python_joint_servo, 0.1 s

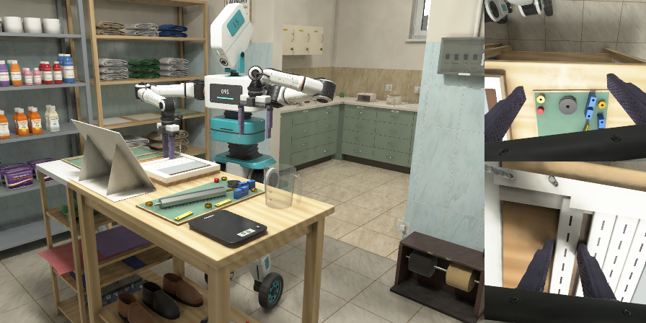R joints 89 50 -98 124 -96 83 -96, 367 -188 47, 1 0 -100, 18 98 0, 38. L joints 117 72 -92 129 112 -103 60, 316 288 215, 0 0 -100, 0 100 0, 128. Torso joints 405. Base. Camera 1797 1250 572, -79 -55 -26, -57 82 1
right.servo_j([1.558, 0.880, -1.713, 2.159, -1.669, 1.449, -1.675])
right.gripper.move(0.038)
left.servo_j([2.041, 1.256, -1.607, 2.258, 1.950, -1.792, 1.041])
left.gripper.move(0.128)
torso.move(0.405)
base.move(0.000, 0.000, 0.000)

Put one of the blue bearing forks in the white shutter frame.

right.servo_j([1.574, 0.903, -1.701, 2.168, -1.647, 1.464, -1.691])
